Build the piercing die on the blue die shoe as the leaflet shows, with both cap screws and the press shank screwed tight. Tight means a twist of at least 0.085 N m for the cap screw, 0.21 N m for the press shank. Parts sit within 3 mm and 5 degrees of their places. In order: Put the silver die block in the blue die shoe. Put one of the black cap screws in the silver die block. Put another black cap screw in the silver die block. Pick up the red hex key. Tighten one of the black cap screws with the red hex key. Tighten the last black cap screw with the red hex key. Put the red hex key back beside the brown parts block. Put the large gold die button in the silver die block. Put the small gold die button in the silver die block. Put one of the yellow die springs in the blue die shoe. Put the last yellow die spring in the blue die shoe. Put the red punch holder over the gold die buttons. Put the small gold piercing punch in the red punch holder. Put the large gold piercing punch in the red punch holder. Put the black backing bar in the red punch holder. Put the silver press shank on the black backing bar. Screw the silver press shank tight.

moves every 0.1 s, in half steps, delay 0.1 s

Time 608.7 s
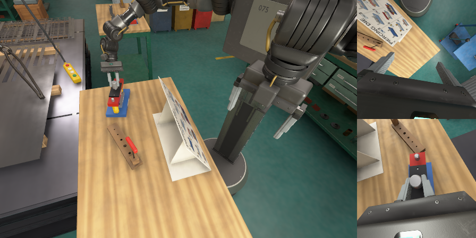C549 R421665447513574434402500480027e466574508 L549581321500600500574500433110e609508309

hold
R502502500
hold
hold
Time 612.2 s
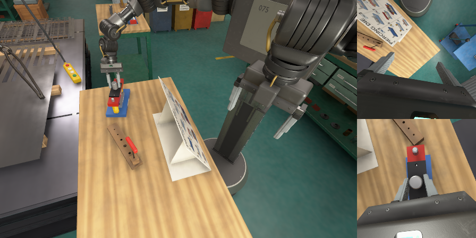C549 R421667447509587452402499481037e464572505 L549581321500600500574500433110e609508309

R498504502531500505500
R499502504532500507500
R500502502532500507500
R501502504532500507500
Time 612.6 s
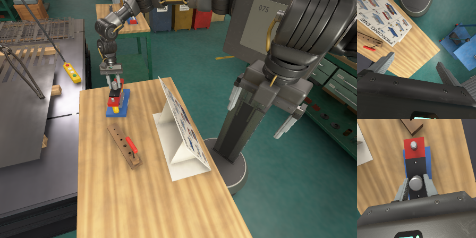C549 R421668448506595470402500481037e461570499 L549581321500600500574500433110e609508309

R500502502531500505500
R499502504531500505500
R498500502527500504500
R498500502519500505500
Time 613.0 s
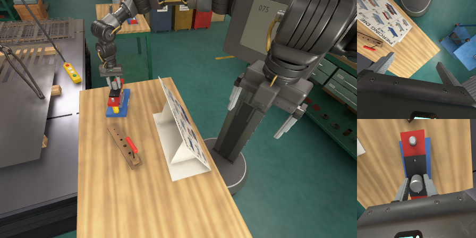C549 R421668448502600490402500481037e459570492 L549581321500600500574500433110e609508309

R500500502511500502500
hold
hold
hold
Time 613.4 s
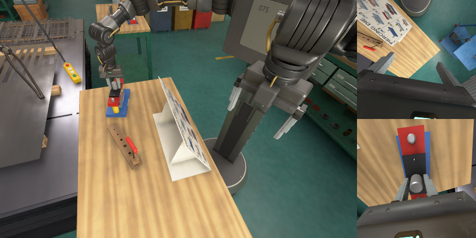C549 R421669449500600500402500481037e458570487 L549581321500600500574500433110e609508309

hold
hold
R500498498
R500498498
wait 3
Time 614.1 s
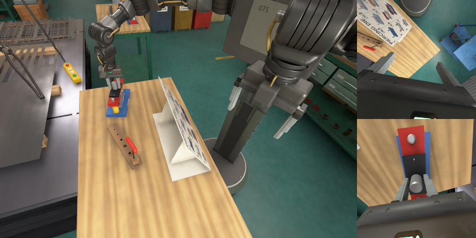C549 R421668449500600499402500481037e458570487 L549581321500600500574500433110e609508309

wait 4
R502500500502500500496
hold
hold
R500498500500500502507
hold
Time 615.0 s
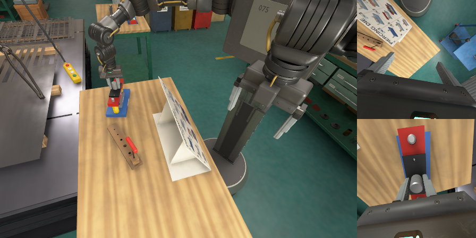C549 R421668448500600500402500481033e458570487 L549581321500600500574500433110e609508309

hold
R502500500
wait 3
R500500502500500500497
hold
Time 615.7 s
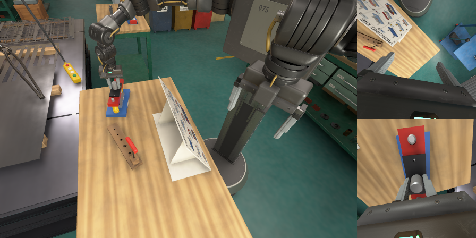C549 R421668448499600500402499481033e458570487 L549581321500600500574500433110e609508309

hold
R500500500500500500497
R500500498500500500497
hold
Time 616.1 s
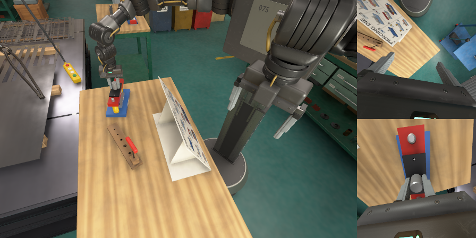C549 R421668449499600500402500481028e458570487 L549581321500600500574500433110e609508309

R502500498500500500497
hold
hold
hold
R500498500500500500497
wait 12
R500498498500506500500
R502498500500520500500
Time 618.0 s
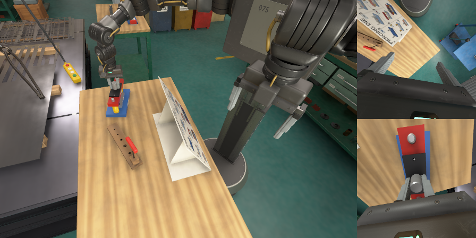C549 R421668449500600500402500481028e458570487 L549581321500600500574500433110e609508309

R502498500500530500500
R502498500500534500500
R502498500500534500500
R502498500500536500500
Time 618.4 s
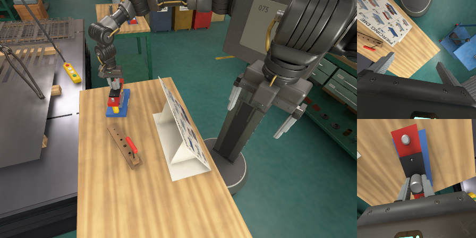C549 R421668449500600501400500497028e458570487 L549581321500600500574500433110e609508309

R500498500500536500500
R500498500500534500500
R500498500500534500500
R502498500500534500500
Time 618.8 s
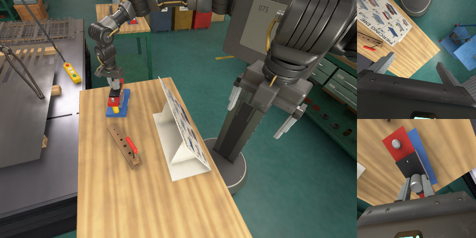C549 R421668449500600501402500520028e458571487 L549581321500600500574500433110e609508309

R502498500500536500500
R500498500498534500500
R500498500500534500500
R502498500500534500500
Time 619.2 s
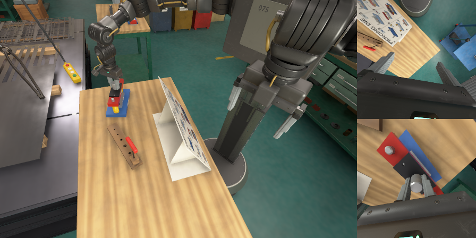C549 R421668449500600500409500542028e458572488 L549581321500600500574500433110e609508309

R502498500500536500500
R500498500500536500500
R500498500500534500500
R500498500500534502500
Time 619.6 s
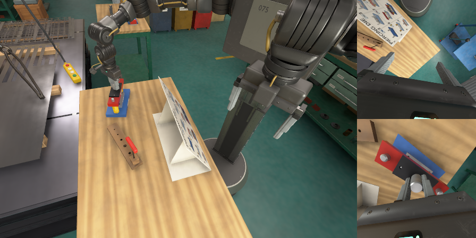C549 R421668449500600500422500562028e459573488 L549581321500600500574500433110e609508309

R502498500500528502500
hold
hold
R500498500500500500500
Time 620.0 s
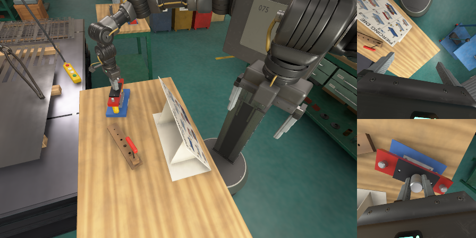C549 R421668449500600500434500575028e459573488 L549581321500600500574500433110e609508309

hold
hold
R500498500500506500500
R500498500500532500500
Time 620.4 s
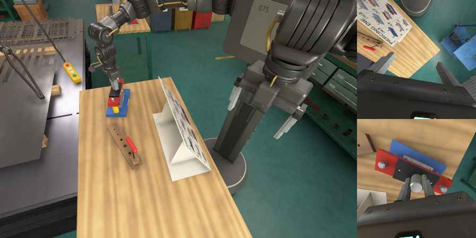C549 R421668449500600500434500575028e459573488 L549581321500600500574500433110e609508309

R500500500500560500500
R502500500500578502500
R502500500500582502500
R500500500500584500500
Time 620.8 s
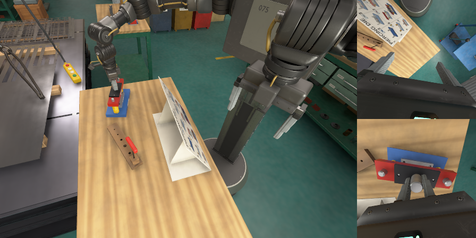C549 R421668449500600500461500592028e459574488 L549581321500600500574500433110e609508309

R500500500500584500500
R500500500500584500500
R500500500500584500500
R500498500500584500500
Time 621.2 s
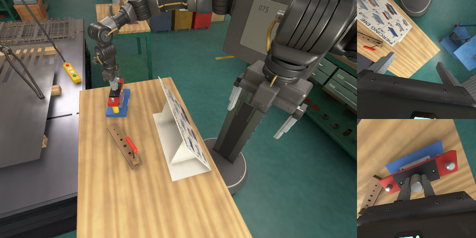C549 R421669449500600500516500599028e459576489 L549581321500600500574500433110e609508309

R500498500500584500500
R500498500500584500500
R502498500500584500500
R502498500500584502500
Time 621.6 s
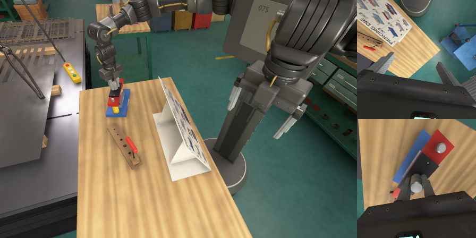C549 R421669449500600500566500575028e460578489 L549581321500600500574500433110e609508309

R502498500500584502500
R500498500500584500500
R500500500500584500500
R500498500500582500500
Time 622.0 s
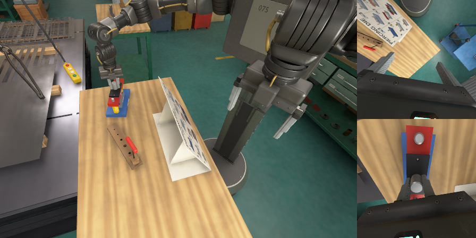C549 R421669449500600500596500528028e460580489 L549581321500600500574500433110e609508309

R502498500500584500500
R500498500500584500500
R500498500500584500500
R500498500500584500500
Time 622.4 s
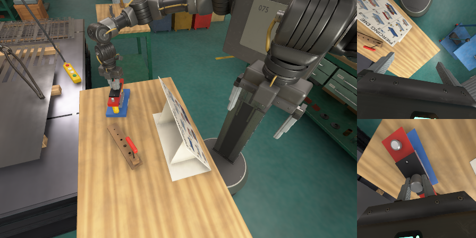C549 R421669449500600500596500474028e461582489 L549581321500600500574500433110e609508309

R502500500500584502500
R502500500500584502500
R500500500500584500500
R500500500500582500500
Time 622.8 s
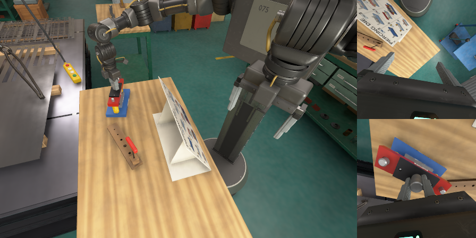C549 R421669449500600500567500426028e461584489 L549581321500600500574500433110e609508309

R500500500500584500500
R500500500500582502500
R500498500500584502500
R500498500500584502500
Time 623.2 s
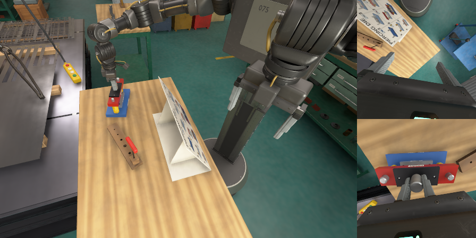C549 R421669449500600500518500402028e462585489 L549581321500600500574500433110e609508309

R500498500500578500500
R502498500500552500500
R502498500500524500500
hold
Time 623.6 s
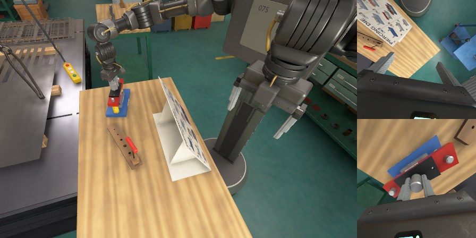C549 R421669449500600500470500405028e462587488 L549581321500600500574500433110e609508309

hold
R502498500500500500515
hold
hold
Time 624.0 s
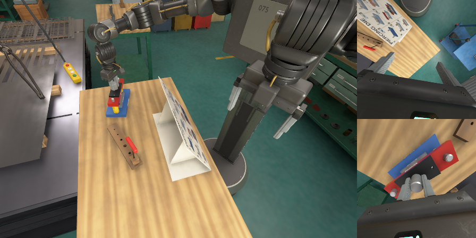C549 R421669449500600500467500406033e462587489 L549581321500600500574500433110e609508309

R500500500
hold
hold
hold
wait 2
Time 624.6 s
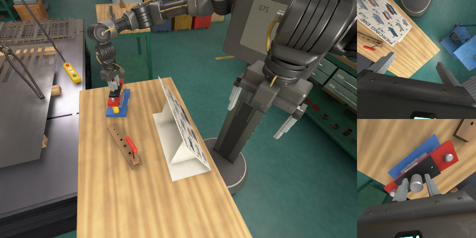C549 R421669449500600500467500405043e462587489 L549581321500600500574500433110e609508309

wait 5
R500498500500486500500
R500498500500462500500
R500500500500440500500
R502500502500430500500
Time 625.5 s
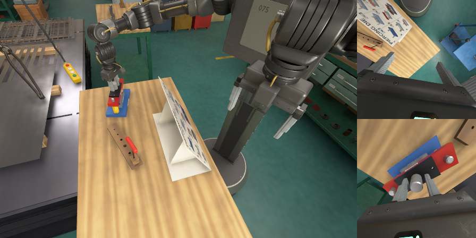C549 R421669449500600500477500403043e462587488 L549581321500600500574500433110e609508309

R500500502500430500500
R500500502500432500500
R500500500500432500500
R500498500500430500500
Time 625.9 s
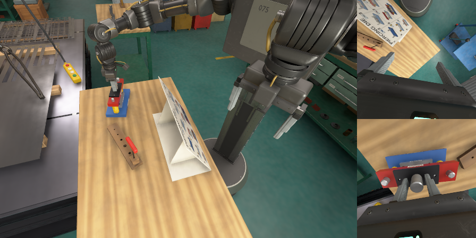C549 R421669449500600500523500403043e462586489 L549581321500600500574500433110e609508309

R500498498500430500500
R500498500500430500500
R500500500500430500500
R500500500500430500500
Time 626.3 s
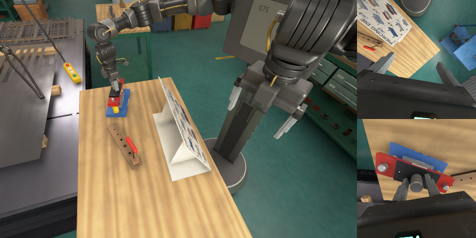C549 R421669449500600500564500423043e462584489 L549581321500600500574500433110e609508309

R502500500500430500500
R500500500500430500500
R500500500500432500500
R500500500500432500500
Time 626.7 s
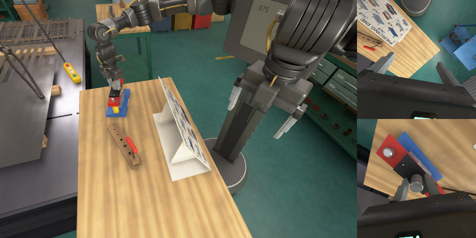C549 R421669449500600500592500461043e461583489 L549581321500600500574500433110e609508309

R502498500500432500500
R500498500500430500500
R500500500500430500500
R500500500500430500500
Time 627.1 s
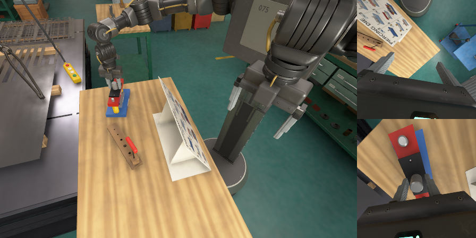C549 R421669449500600500600500505043e461582489 L549581321500600500574500433110e609508309

R502500500500430500500
R502498500500432502500
R500500500500430502500
R500500500500432500500
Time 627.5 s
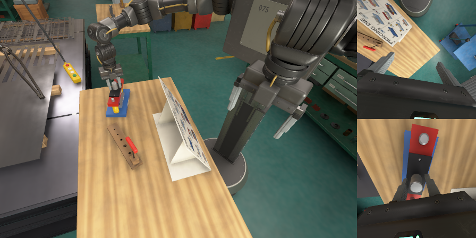C549 R421669449500600500587500550043e461581489 L549581321500600500574500433110e609508309

R500500500500430500500
R500498500500430500500
R500498500500430500500
R500500500500446500500
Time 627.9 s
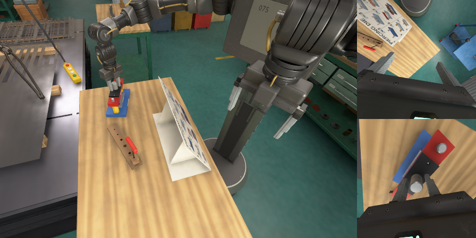C549 R421669449499600500555500584043e460580489 L549581321500600500574500433110e609508309

R500500500500470500500
hold
hold
hold
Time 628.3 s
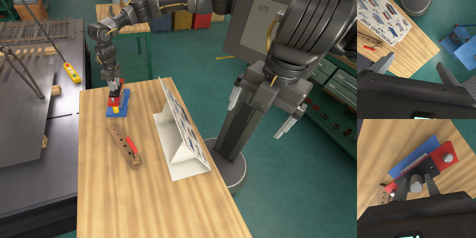C549 R421669449500600500532500595043e460579489 L549581321500600500574500433110e609508309

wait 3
R500500500500500500497
hold
hold
R500500500500500500497
hold
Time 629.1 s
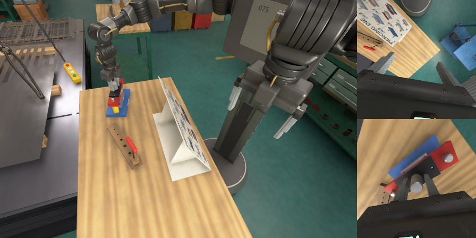C549 R421669449500600500532500595040e460579489 L549581321500600500574500433110e609508309

R500498500500500500497
hold
R500498500500500500497
hold
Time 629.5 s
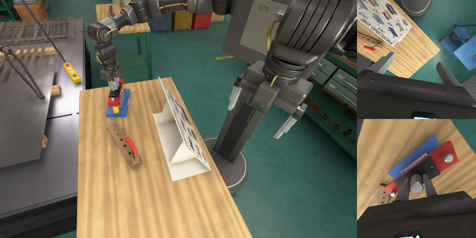C549 R421669449500600500532500595034e460579489 L549581321500600500574500433110e609508309

R502500500500500500497
hold
R502500500500500500497
hold
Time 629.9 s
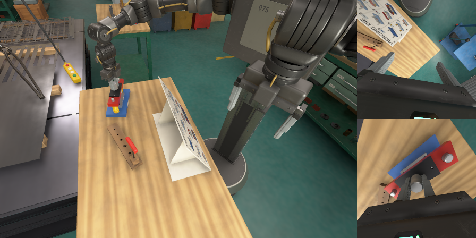C549 R421669449500600500532500595028e460579489 L549581321500600500574500433110e609508309

R500500500500500500497
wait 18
R500500500500518500500
R500500500500550500500
R500500500500578500500
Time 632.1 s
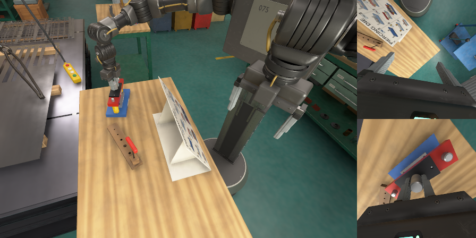C549 R421669449500600500539500592028e460579489 L549581321500600500574500433110e609508309

R500500500500588500500
R502500500500590500500
R502500500500588500500
R502500500500590500500
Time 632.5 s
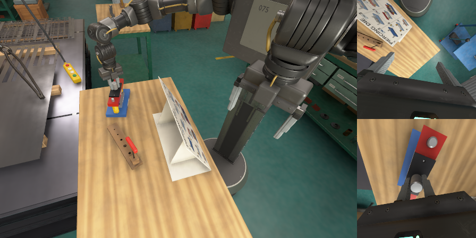C549 R421669449500600500583500556028e461581489 L549581321500600500574500433110e609508309

R502500500500590500500
R502500500500590500500
R502500500500590500500
R500500500500590500500
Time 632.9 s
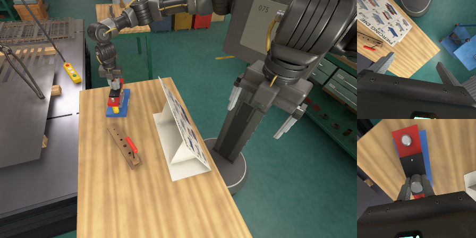C549 R421669449500600500600500500028e461583489 L549581321500600500574500433110e609508309

R500500500500590500500
R500500500500590500500
R502500500500590500500
R502500500500590500500
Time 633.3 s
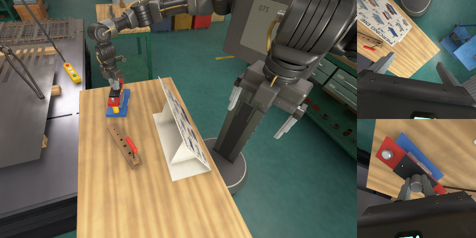C549 R421669449500600500582500443028e462585489 L549581321500600500574500433110e609508309

R500500500500590500500
R500500500500588500500
R500500500500590500500
R502500500500590500500
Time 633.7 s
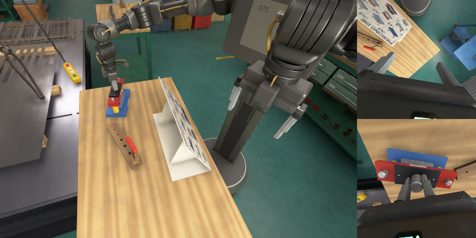C549 R421669449500600500536500407028e462587489 L549581321500600500574500433110e609508309

R502500500500590500500
R502500500500588500500
R502500500500572500500
R502500500500540500500
